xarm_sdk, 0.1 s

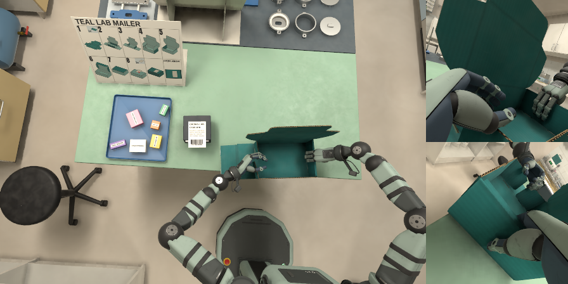R 548 -119 892, -1 6 -100, -8 99 6, 4, tips 13 46 103, 17 62 104, 4 64 105, -11 64 102. L 510 109 937, -1 -98 -17, -96 6 -29, 17, tips 17 -27 104, 17 -56 105, 4 -57 105, -9 -56 101. Base. Camera 404 333 1964, 18 0 -98, 6 -100 1
right.set_servo_cartesian([547.9, -118.8, 891.8, 176.6, -0.1, -175.2])
right.set_gripper_position(46)
right.move_thumb(12.9, 46.1, 102.6)
right.move_index(17.3, 62.4, 104.3)
right.move_middle(3.8, 63.7, 104.8)
right.move_ring(-10.8, 63.8, 102.1)
left.set_servo_cartesian([509.8, 108.5, 937.3, -121.1, -70.3, -150.7])
left.set_gripper_position(176)
left.move_thumb(17.1, -27.4, 103.5)
left.move_index(17.3, -56.5, 104.7)
left.move_middle(3.7, -56.8, 104.7)
left.move_ring(-8.8, -55.5, 101.4)
base.move(0.0, 0.0, 0.0)

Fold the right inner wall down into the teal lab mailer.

right.set_servo_cartesian([547.4, -109.3, 889.0, 176.1, -0.1, -175.0])
right.move_thumb(12.9, 46.1, 101.6)
right.move_index(17.2, 63.3, 104.3)
right.move_middle(3.8, 64.7, 104.9)
right.move_ring(-10.8, 64.8, 102.1)
left.set_servo_cartesian([509.9, 108.9, 927.2, -121.8, -71.2, -149.8])
left.set_gripper_position(225)
left.move_thumb(12.7, -22.6, 104.1)
left.move_index(17.2, -56.5, 104.7)
left.move_middle(3.7, -56.9, 104.6)
left.move_ring(-10.5, -57.6, 101.8)
base.move(0.0, 0.1, 0.0)
